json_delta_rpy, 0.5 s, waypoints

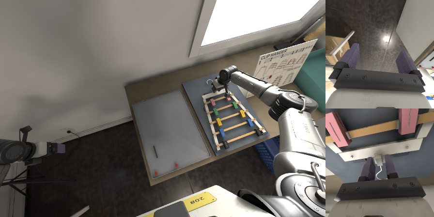R 510 -510 60, -1 0 -100, -2 100 0, 28. L 386 471 211, 0 0 -100, 0 -100 0, 94. Base. Head -18 69. Camera 213 -17 801, 35 -11 -93, -31 -95 0

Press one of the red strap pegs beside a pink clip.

{"right": {"position": {"x": -122.7, "y": 142.3, "z": 10.4}, "rotation": {"roll": 0.1, "pitch": 0.1, "yaw": 0.0}, "grip": 0.34}, "left": {"position": {"x": -0.3, "y": 0.1, "z": -0.1}}, "base": {"forward": 0.0, "left": -0.1, "turn_left": 0.0}}
